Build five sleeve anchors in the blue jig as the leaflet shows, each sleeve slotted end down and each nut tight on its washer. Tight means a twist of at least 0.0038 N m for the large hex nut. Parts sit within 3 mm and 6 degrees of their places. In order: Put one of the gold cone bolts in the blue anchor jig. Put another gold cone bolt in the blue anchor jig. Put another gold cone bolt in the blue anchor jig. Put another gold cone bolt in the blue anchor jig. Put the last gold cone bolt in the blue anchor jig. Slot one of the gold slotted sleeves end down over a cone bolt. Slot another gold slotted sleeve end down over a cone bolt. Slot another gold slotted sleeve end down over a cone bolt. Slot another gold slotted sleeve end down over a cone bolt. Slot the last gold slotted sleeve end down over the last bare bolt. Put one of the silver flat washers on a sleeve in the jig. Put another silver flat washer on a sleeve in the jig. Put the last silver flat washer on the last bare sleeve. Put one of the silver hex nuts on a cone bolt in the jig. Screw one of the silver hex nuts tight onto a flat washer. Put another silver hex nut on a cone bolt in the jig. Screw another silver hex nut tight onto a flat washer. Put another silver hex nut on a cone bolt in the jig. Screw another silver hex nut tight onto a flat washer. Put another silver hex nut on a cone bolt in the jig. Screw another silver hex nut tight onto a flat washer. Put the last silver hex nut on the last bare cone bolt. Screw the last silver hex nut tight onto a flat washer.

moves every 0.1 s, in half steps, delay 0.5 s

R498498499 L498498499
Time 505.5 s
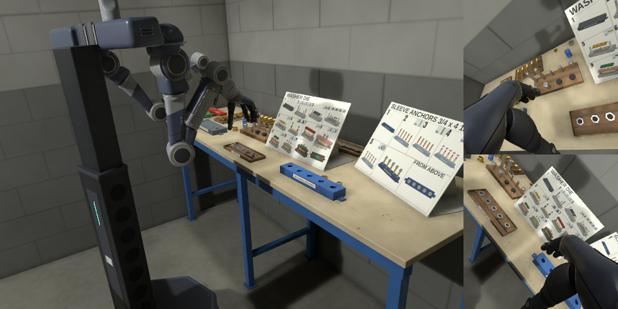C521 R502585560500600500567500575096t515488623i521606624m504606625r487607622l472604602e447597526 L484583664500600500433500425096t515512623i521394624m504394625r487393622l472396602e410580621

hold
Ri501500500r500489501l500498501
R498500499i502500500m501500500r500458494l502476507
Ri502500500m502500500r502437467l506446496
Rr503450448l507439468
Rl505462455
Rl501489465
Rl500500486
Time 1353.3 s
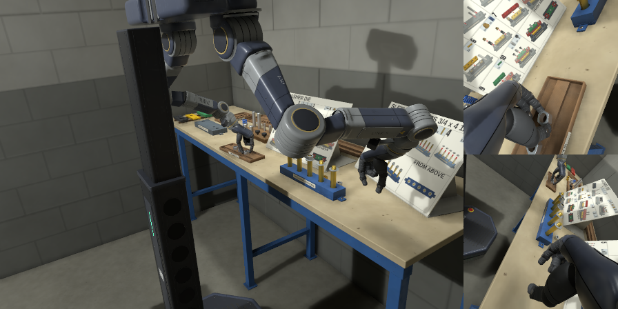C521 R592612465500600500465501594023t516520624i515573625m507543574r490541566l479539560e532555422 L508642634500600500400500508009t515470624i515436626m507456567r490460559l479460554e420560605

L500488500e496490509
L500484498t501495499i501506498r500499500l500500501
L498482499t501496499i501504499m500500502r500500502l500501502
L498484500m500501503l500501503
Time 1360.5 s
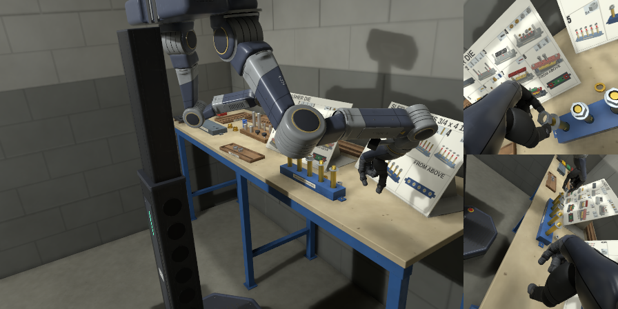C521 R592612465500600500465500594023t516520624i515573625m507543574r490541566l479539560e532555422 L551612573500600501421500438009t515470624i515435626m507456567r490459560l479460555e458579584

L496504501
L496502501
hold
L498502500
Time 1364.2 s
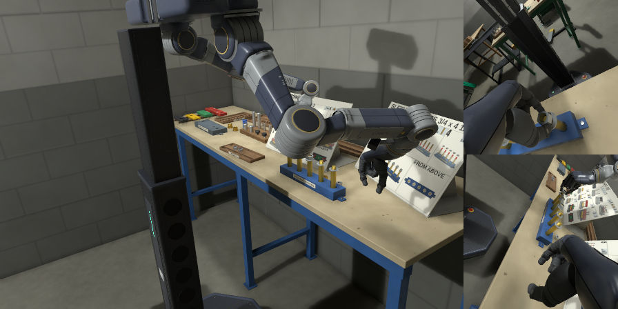C521 R592612465500600500465500594023t516520624i515573625m507543574r490541566l479539560e532555422 L551616573500600500578500562010t515471624i515436625m507456565r490458558l478459552e506540606

Lt500503500i500497500
Lt501505500i500496500
Lt501508500i500492500m500501504r500500502l500500502
L496498501t500507500m499500506l500500503
Lm499500506l500501503
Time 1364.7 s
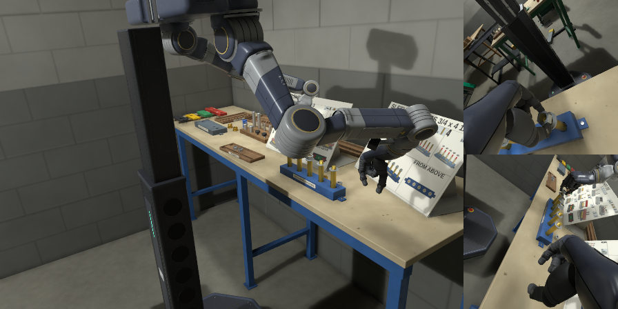C521 R592612465500600500465500594023t516520624i515573625m507543574r490541566l479539560e532555422 L551616573500600500578500562011t515471624i515435626m507456566r490458559l478459553e506540606

Lm500500505r500500502l500500502
Ll500500502
Lm500500502r500500502
L496498501500496500500r500500502l500500502
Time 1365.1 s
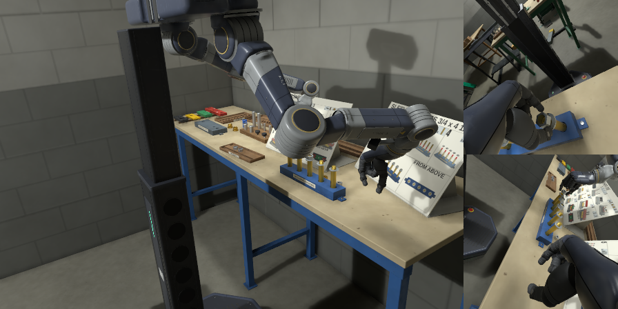C521 R592612465500600500465500594023t516520624i515573625m507543574r490541566l479539560e532555422 L551616573500600500578500562021t515478624i515428626m507456567r490458560l478459554e506540606

L496498501500472500500r500500502
L496498501500446500500r500500502e462512531
L496498501500426498500r500501503l501501502
L496498501500414498500e425524548
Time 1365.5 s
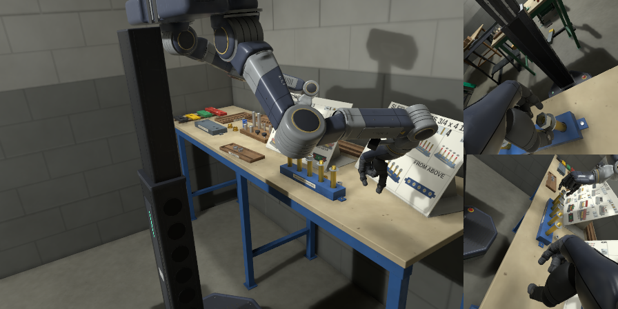C521 R592612465500600500465500594023t516520624i515573625m507543574r490541566l479539560e532555422 L550616573500600500578500562025t515481624i515425626m506456573r490458562l478460556e506540606

L496498501500410500500r500501501l501501501
L498498500500406500500
L498498500500402498500e404530527
L498498500500402498500
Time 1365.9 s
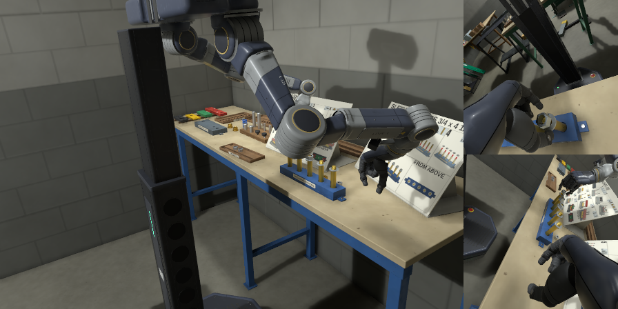C521 R592612465500600500465500594023t516520624i515573625m507543574r490541566l479539560e532554422 L551616573500600501558500582025t515481624i515425626m506456574r490458564l478460558e497542613

L496498501500406500500
L496500499500412500500
L498500499500414500500
L498498499500416500500
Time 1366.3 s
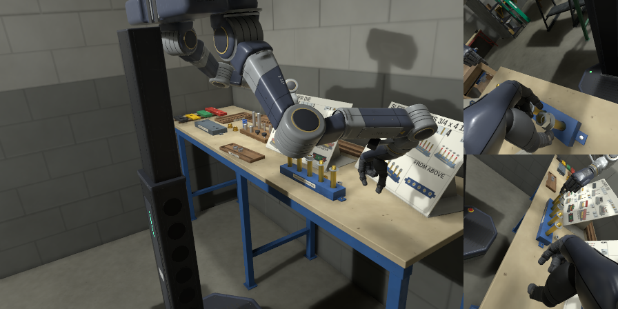C521 R592612465500600500465500594023t516520624i515573625m507543574r490541566l479539560e532554422 L551616573499600501500499600025t515481624i515425626m506456574r490460566l479461560e483548619

L498498499500416498500
L500500500501414498500
L500500500502412500500
L498500500500410502500
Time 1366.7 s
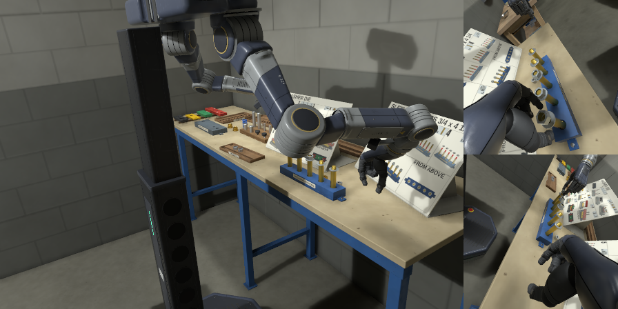C521 R592612465500600500465500594023t516520624i515573625m507543574r490541566l479539560e532554422 L550616573499600501434499575025t515481624i515425626m506456574r490460566l479461560e464553622

L499500502500408502500t500496500i499504500e507558381
L497502503502414501500i500504499
L492506502503426503500t500497500i500503500
L492506502502456501500t500497500i500504500
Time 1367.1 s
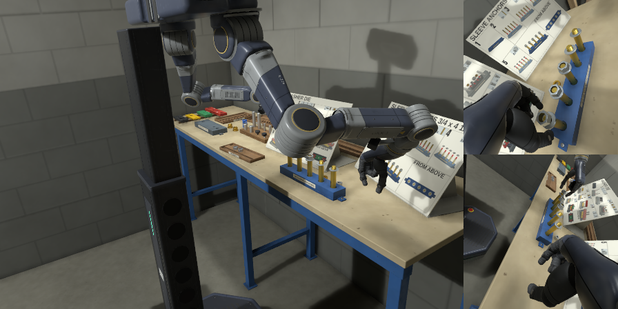C521 R592612465500600500465500594023t516520624i515573625m507543574r490541566l479539560e532554422 L551616573500600500402500520025t515481624i515425626m506456574r490460566l479461560e453566610

Lt501493499i501507499m500500498r500500498l500500498
L493502504500498502500t500499500i499500500m500500501r500501500l500500499
Lt500502500i500498500m500500501r500500501l500500501
L496500499r500500501l500500501
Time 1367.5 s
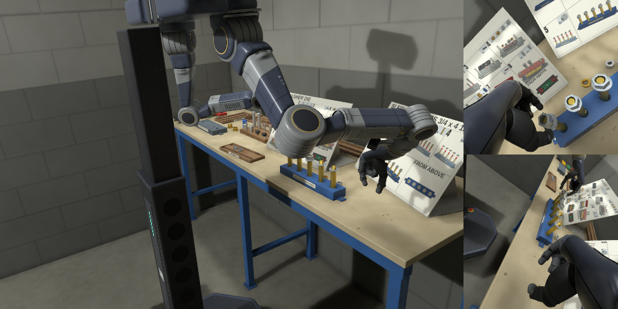C521 R592613465500600500465500594023t516520624i515573625m507543574r490541566l479539560e532555422 L552615573501600499411501454021t515479624i515428625m506456574r490460566l479461560e453578585

Lt500497500i500504500
hold
Lt500495500
Lt500496500i500505500
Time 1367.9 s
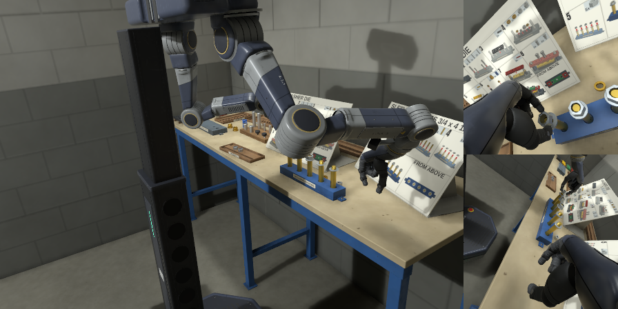C521 R592612465500600500465501594023t516520624i515573625m507543574r490541566l479539560e532555422 L551616573500600500422500438015t515474624i515431625m506456573r490460565l479461559e456579583

Lt500496500
Lt500496500i499500500
Lt500497499i500503499
Lt500494498i501508498m500500498r500500498l500500498
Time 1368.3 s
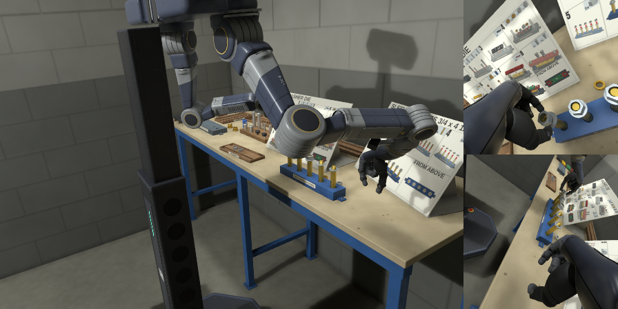C521 R592613465500600500465500594023t516520624i515573625m507543574r490541566l479539560e532555422 L551616573500600500422500438014t515474624i515433625m506456574r490460566l479461560e456579583

L496500501500502500500t500491497i502513496m500500497r500500497l501500497
L496500501500518500500m500500497r500500497e487498505
L496500501500538500500t501489497i502511497m500500497r500500497l501499497
L499500502500556500500t501488497m500500497r500500497e474492529
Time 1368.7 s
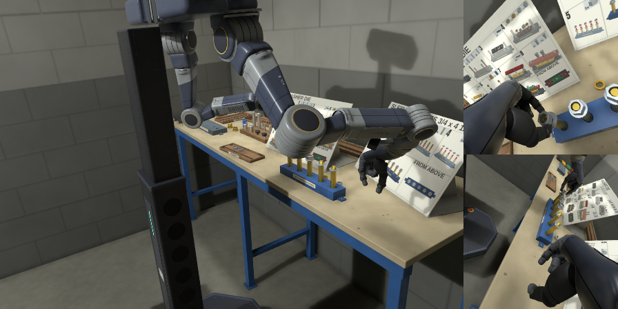C521 R592612465500600500465500594023t516520624i515573625m507543574r490541566l479539560e532555422 L551616573500600500422500438010t515471625i515435626m506456574r490460566l479461560e456579583

L498500500500570500500m500500497r500500497l500500498
L496500501500578500500t501489497m500500497r500500497l500500498
L494500501498584500500
L496502501498586500500m500500497r500499497l500499498
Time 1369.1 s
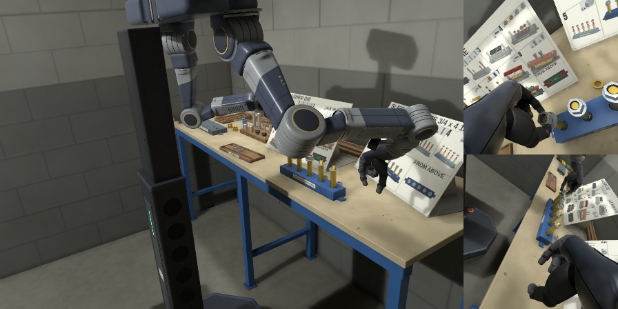C521 R592612465500600500465500594023t516520624i515573625m507543574r490541566l479539560e532554422 L551616573500600500418500443009t515471624i515437625m506456572r490460563l479461557e455579583

L496502501498586500500
L496502501499586502500m500500497l500499498
L497502503499586502500
L499502502498586500500m500499498r499499499l500499499
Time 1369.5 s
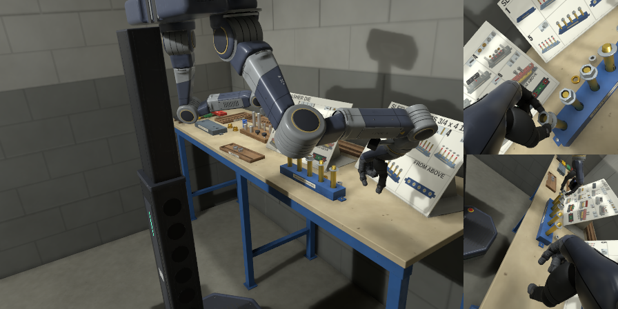C521 R592612465500600500465500594023t516520624i515573625m507543574r490541566l479539560e532554422 L551616573500600501401500490009t515470624i516436625m506456568r490460560l479460554e451575595

L500500500498586500500
L498500499498588500500
L498500499498588500500r500498499
L498500499498586500500
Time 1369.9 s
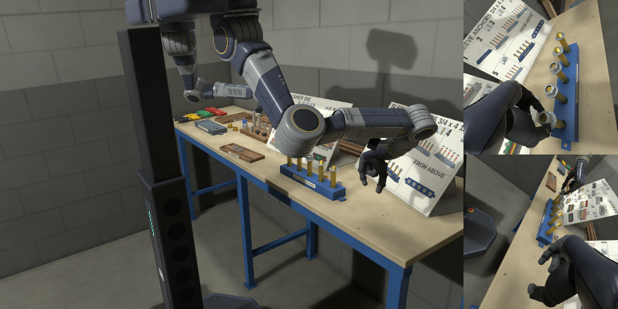C521 R592612465500600500465501594023t516520624i515573625m507543574r490541566l479539560e532554422 L550616573499600501415499553009t515470624i516436625m507456565r490459557l479459552e459558619

L498500499500586500500e594470472
L498500499500586502500
L498500499500582502500
L497500497500574500500
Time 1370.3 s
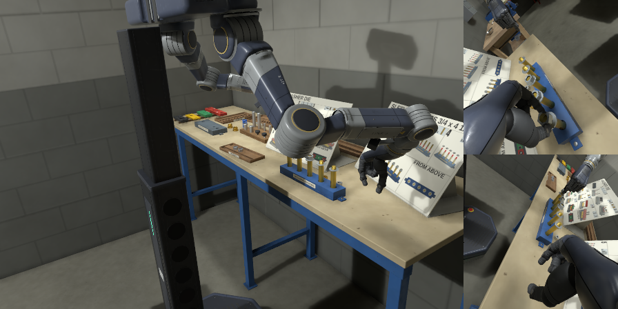C521 R592612465500600500465501594023t516520624i515573625m507543574r490541566l479539560e532554422 L550616573500600501465499594009t515470624i516436625m507455563r490458556l478458551e473550622

L498500499500564500500
L496500499500552502500e550480466
L496500499502542501500t501492498i501508498
L496500501502524500500t500497499i500503499
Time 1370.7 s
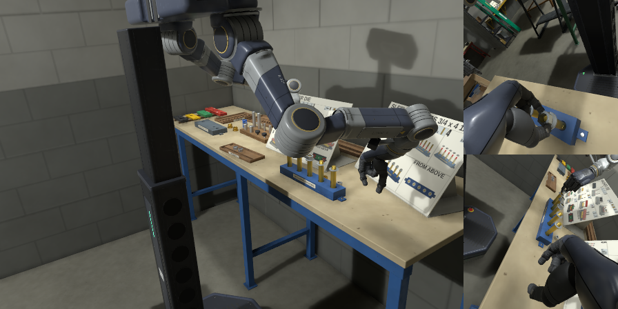C521 R592612465500600500465501594023t516520624i515573625m507543574r490541566l479539560e532554422 L550616574500600500530500596009t515470624i516436625m507455563r490457556l478458551e491544617

Lt500501500i500499500
Lt500502500i500498500
Lt500503500i500497500
Lt500504500i500496500
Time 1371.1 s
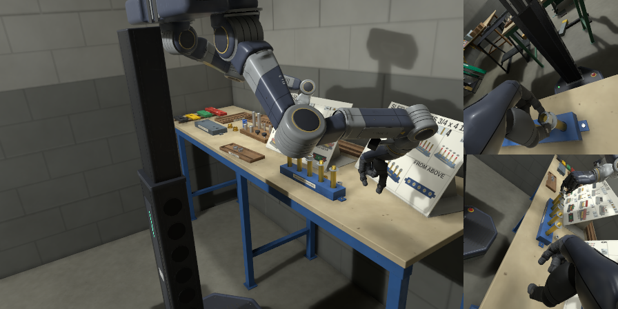C521 R592613465500600500465500594023t516520624i515573625m507543574r490541566l479539560e532555422 L551616573500600500571500570009t515470624i516436625m507455563r490457556l478458551e504540608

Lt500509500i500492500m500501505r500502504l500502504
Lm500501506r500501503l500501503
Lm500500506r500502507l501502506
Li500498500m500500506r500501504
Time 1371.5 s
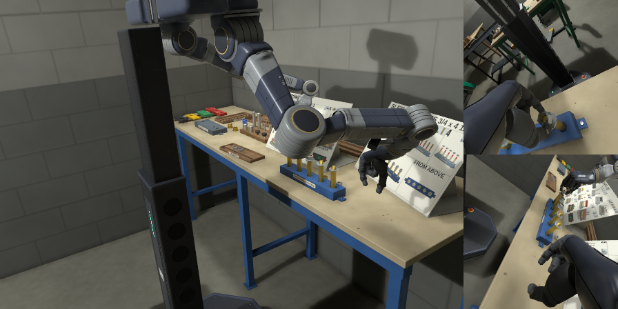C521 R592612465500600500465500594023t516520624i515573625m507543574r490541566l479539560e532555422 L550616573500600500578500562012t515472624i515434625m507455563r490457556l478458551e506539607

L498498500500496500500m500501505r500500504l500500503
L498498500500474500500r500500502l500500502
L496500501500446500500m500500502r500500502l500500502
L494500501500426500500e440520543
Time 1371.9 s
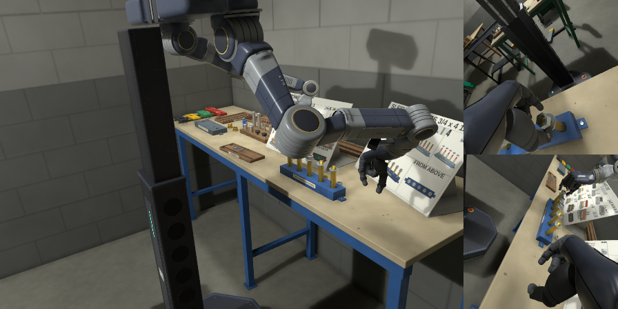C521 R592612465500600500465500594023t516520624i515573625m507543574r490541566l479539560e532555422 L550616573500600501578500562022t515479624i515427625m507456567r490458559l478460554e506539607

L494500501500416498500r500500502
L496500501500410498500r500501501e414528545
L498498499500406498500
L498498499500402500500e406528528
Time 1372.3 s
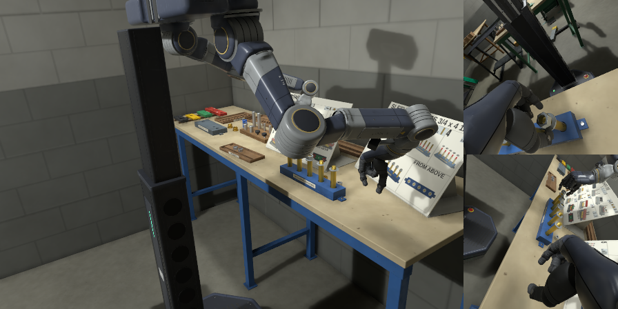C521 R592613465500600500465500594023t516520624i515573625m507543574r490541566l479539560e532555422 L551616573500600501568499573025t515481624i515425625m507457573r490459564l478461558e502541610

L496500499500402500500
L496500501500408498500
L498498500500414498500e435514505
L498498499500418500500
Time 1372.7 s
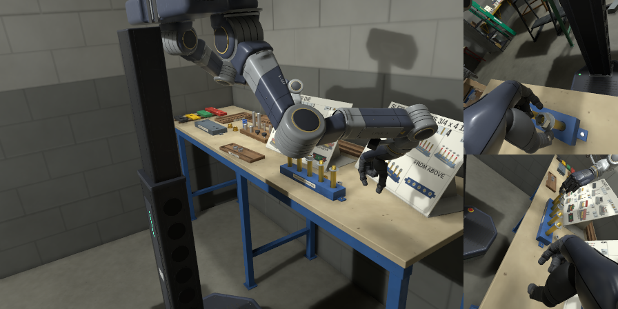C521 R592613465500600500465500594023t516520624i515573625m507543574r490541566l479539560e532555422 L550617573500600501509499600025t515481624i515425625m507456574r490460566l479461559e483547620

L498500499500420500500
L498500499500420498500e450564446
L500500498500416498500
L500498502500412500500
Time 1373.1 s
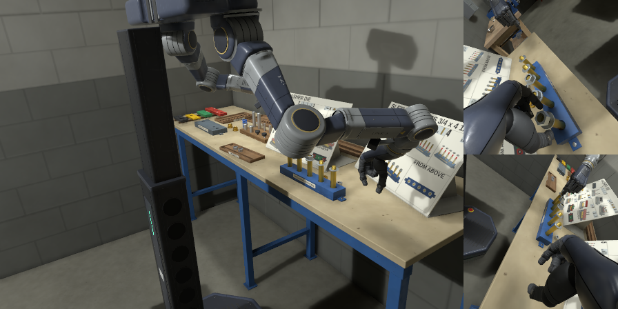C521 R592612465500600500465500594023t516520624i515573625m507543574r490541566l479539560e532555422 L550617573500600501448499585025t515481624i515425625m507456574r490460566l479461559e468551623

L499498504502408501500
L499500502502406501500t500498501i499502500
L496502501502412501500t500498500i500502500e517542397
L492506502502422501500t501494499i501507499m500500498r500500498l500500499
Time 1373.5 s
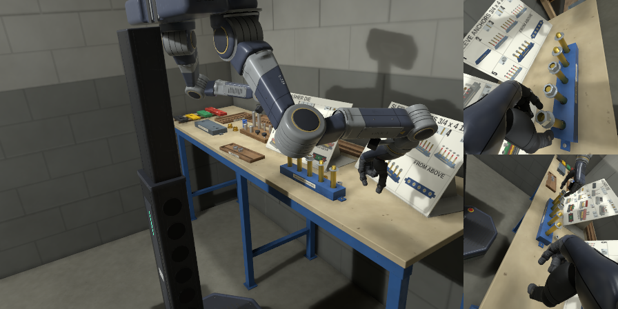C521 R592612465500600500465500594023t516520624i515573625m507543574r490541566l479539560e532554422 L550617573500600500408500539025t515481624i515425625m507456574r490460566l479461559e457559617

L492504502502450501500t500499500i500501500m499500500r500499500l501500500
Lt500496500i500504500m500500499
L495502503t500502501i500499501m500500501r500500501l500500501
Lt500497499i500505499l500500499
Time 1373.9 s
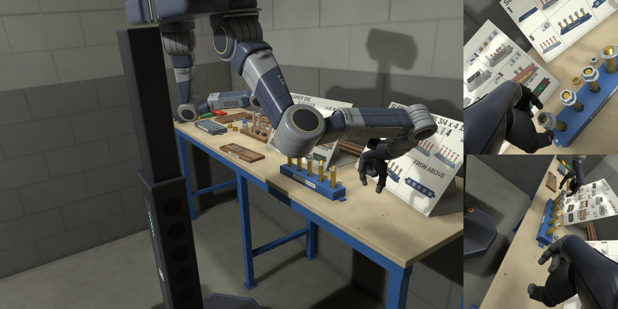C521 R592612465500600500465500594023t516520624i515573625m507543574r490541566l479539560e532554422 L551616573501600499404500472025t515481624i515425625m507456574r490460566l479461559e452576592

L496500501500500500500t500501500i500499500l500501500
hold
Lt500497501i500503501l500500501
hold
